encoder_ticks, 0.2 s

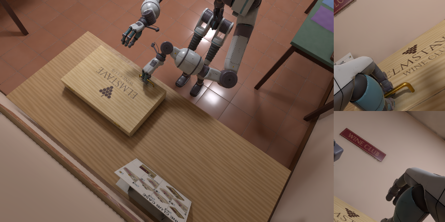R joints 11 41 -2 137 -19 -38 55, 631 -302 1048, 83 -1 -56, 56 -1 83, 44, tips 22 26 153, 30 90 155, 6 90 155. L joints 72 21 -68 111 4 -89 68, 717 -83 934, 30 0 -95, -95 2 -30, 2, tips 22 -47 151, 31 -69 155, 6 -70 153. Torso joints 483. Base. Camera 1327 399 2197, -37 -17 -91, -58 81 8
2169,2512,2029,3612,1827,1611,2673,44,22,26,153,30,90,155,6,90,155,2869,2286,1279,3311,2089,1031,2825,2,22,-47,151,31,-69,155,6,-70,153,483,0,0,2048

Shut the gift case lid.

2169,2512,2029,3613,1827,1611,2673,43,21,26,153,30,89,155,6,90,155,2869,2286,1279,3311,2089,1031,2825,11,22,-39,153,31,-74,155,6,-73,153,483,0,0,2048
